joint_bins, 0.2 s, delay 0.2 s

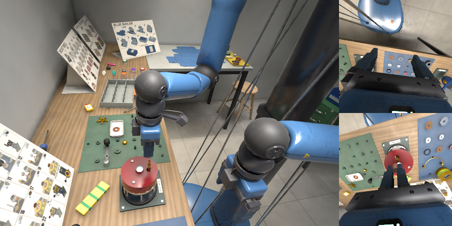R joints -42 3 109 0 -111 43, 354 25 205, 1 0 -100, 4 100 0, 15. L joints -10 -47 141 0 -94 10, 159 202 192, 0 0 -100, 0 100 0, 94. Torso joints 845. Base. Camera 407 399 645, -22 -76 -61, -97 21 9

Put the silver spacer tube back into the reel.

127 128 127 127 128 128 1 130 128 128 128 128 126 255 128 128 128 128
